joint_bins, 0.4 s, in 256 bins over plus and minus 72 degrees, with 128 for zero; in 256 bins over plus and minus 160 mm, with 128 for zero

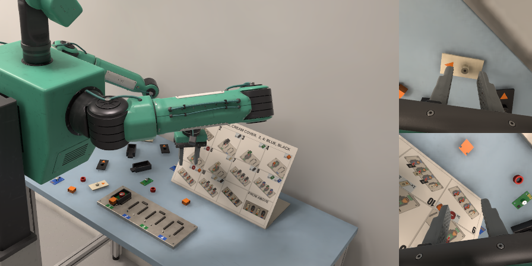R joints 96 38 -122 107 -95 61 20, 536 -182 135, 1 1 -100, -77 64 0, 45. L joints 76 20 -105 59 -92 66 -107, 714 168 42, 0 1 -100, 53 -85 -1, 35. Torso joints 801. Base. Camera -720 -1057 1126, 72 48 -49, 59 -80 8

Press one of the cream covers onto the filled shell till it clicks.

128 128 128 128 128 128 128 104 125 126 128 124 128 126 126 1 128 128 128 128
